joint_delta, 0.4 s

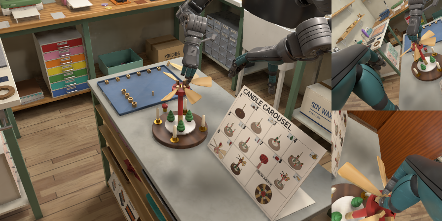R joints 21 36 -54 129 24 -69 5, 386 -31 264, 19 -8 -98, 52 86 3, 0, tips 15 36 124, 16 55 126, 6 44 66, -10 42 59. L joints 43 103 -48 120 137 -53 -62, 400 344 460, 7 -16 -98, -40 90 -18, 96, tips 15 12 123, 21 -106 124, 4 -106 125, -13 -107 122. Torso joints 687. Base. Camera 1013 968 956, -38 -72 -58, -88 47 -1

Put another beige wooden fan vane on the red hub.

R495498496492493509499500t501507498i501494498m500500500r500500500 B500500500
